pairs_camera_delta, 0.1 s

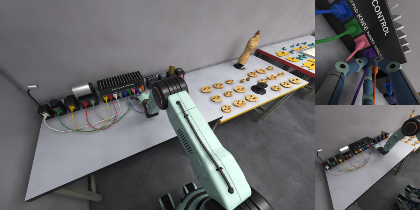R -139 -99 941, -40 -55 73, 74 -66 -9, 2, tips 0 -8 148, 8 6 147, -7 5 147. Base. Camera 681, 0 -67 -75

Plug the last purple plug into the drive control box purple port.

position x=-2 y=-4 z=+3 grip=-2 thumb thumb_x=+0 thumb_y=+1 thumb_z=-3 index index_x=-2 index_y=-3 index_z=-1 middle middle_x=+1 middle_y=-3 middle_z=-2 | base forward=+0 left=+0 turn_left=+0.0
